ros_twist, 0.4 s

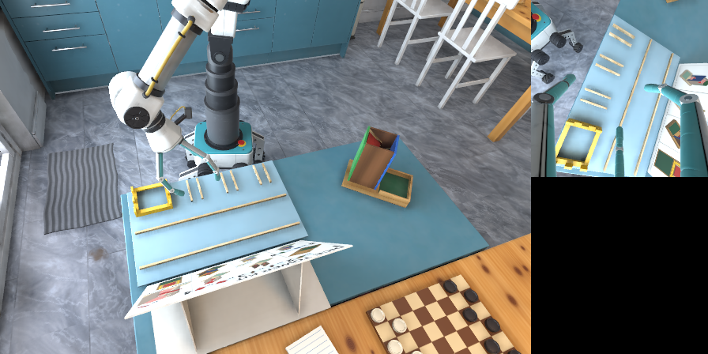R -50 -634 866, 40 -4 -92, 15 -98 11, 134, tips 0 -99 198, 52 30 200, -52 30 199. Base. Camera 47 -1192 1572, 10 61 -78, 99 -7 7

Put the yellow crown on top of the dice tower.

twist: {linear: {x: -0.223, y: -0.053, z: -0.057}, angular: {x: 0.02, y: 0.67, z: 0.18}}
gripper: {position: 0.133}
thumb: {thumb_x: 0.000, thumb_y: 0.000, thumb_z: 0.000}
index: {index_x: 0.000, index_y: 0.000, index_z: 0.000}
middle: {middle_x: 0.000, middle_y: 0.000, middle_z: 0.000}
cmd_vel: {linear: {x: 0.000, y: 0.000}, angular: {z: 0.000}}
